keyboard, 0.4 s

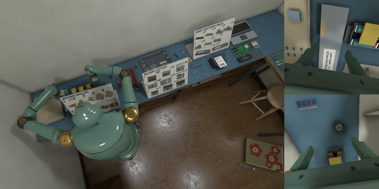R -443 1247 540, 0 100 0, 34 0 -94, 95. L -766 1303 391, 0 100 1, 97 -1 25, 70. Base. Camera 1354, -2 95 30, 100 2 0

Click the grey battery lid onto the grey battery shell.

L> a2 r7 w25 k1 e15
